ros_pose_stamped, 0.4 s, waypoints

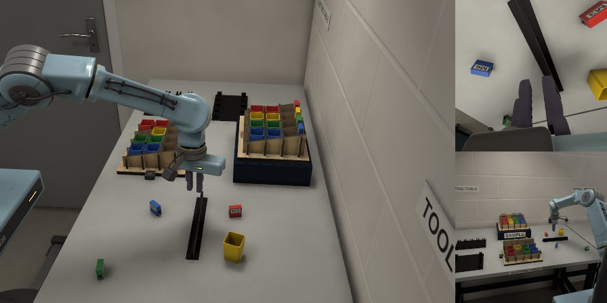R 675 6 105, -1 -5 -100, 97 -22 0, 13. Base. Camera 782 -785 731, -2 83 -55, 100 4 2
pose: {position: {x: 0.6748, y: 0.0060, z: 0.1047}, orientation: {x: 0.782, y: 0.623, z: -0.019, w: 0.017}}
gripper: {position: 0.0130}
base: {forward: 0.0000, left: 0.0000, turn_left: 0.000}

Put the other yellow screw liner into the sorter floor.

pose: {position: {x: 0.7553, y: -0.1326, z: 0.1016}, orientation: {x: 0.799, y: 0.587, z: 0.104, w: -0.078}}
base: {forward: 0.0000, left: 0.0001, turn_left: 0.000}
